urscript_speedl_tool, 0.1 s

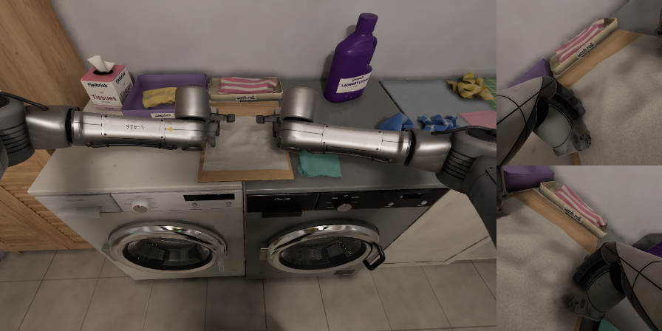R 98 527 572, 0 100 1, -1 -1 100, 29, tips 15 30 133, 25 74 135, 6 77 135, -11 74 132. L -111 526 576, 1 100 1, 1 1 -100, 34, tips 15 -27 134, 25 -77 135, 6 -76 135, -11 -75 131. Base. Head 0 49. Camera 548, 0 75 66, 100 0 0

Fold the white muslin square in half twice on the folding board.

speedl(in_tool([0.000, 0.000, 0.000, 0.00, 0.00, 0.00]), a=5) # right
rq_move(233) # right
set_thumb([-0.001, 0.017, -0.003]) # right
set_index([-0.001, -0.012, -0.005]) # right
set_middle([0.000, -0.016, -0.005]) # right
set_ring([0.000, -0.017, 0.000]) # right
speedl(in_tool([0.000, -0.003, 0.005, 0.00, 0.00, 0.00]), a=5) # left
rq_move(179) # left
set_thumb([0.000, -0.026, -0.002]) # left
set_index([0.000, 0.000, 0.000]) # left
set_middle([0.005, 0.013, -0.001]) # left
set_ring([0.000, 0.019, 0.000]) # left
set_base([0.000, 0.000, 0.00])
set_head([0.00, 0.00])
